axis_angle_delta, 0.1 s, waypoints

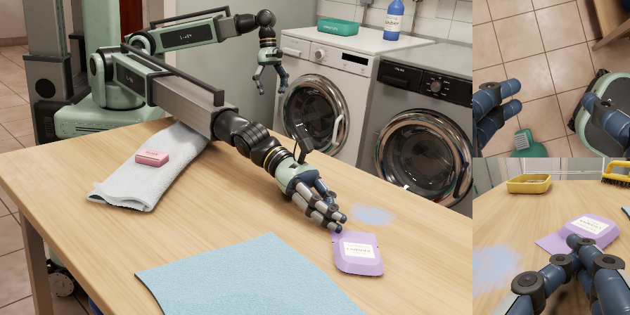R 657 -872 22, 69 -69 -23, -70 -71 4, 0, tips 0 24 138, 12 24 156, -12 23 156. L 530 31 -27, 16 -30 -94, -89 -46 0, 60, tips 0 39 145, 12 -38 147, -12 -37 147. Camera 508 -1603 452, -5 91 -42, 100 8 5

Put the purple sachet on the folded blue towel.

right position: -0.7 0.9 -0.1; rotation: 0.46 -0.72 -0.52 1.0; thumb: 0.0 0.9 -0.7; index: 0.0 -0.5 -0.1; middle: 0.0 -0.7 -0.2
left position: 0.0 0.0 0.0; rotation: 0.67 0.31 -0.67 0.3; gripper: 6.0; thumb: 0.0 0.0 0.0; index: 0.0 0.0 0.0; middle: 0.0 0.0 0.0
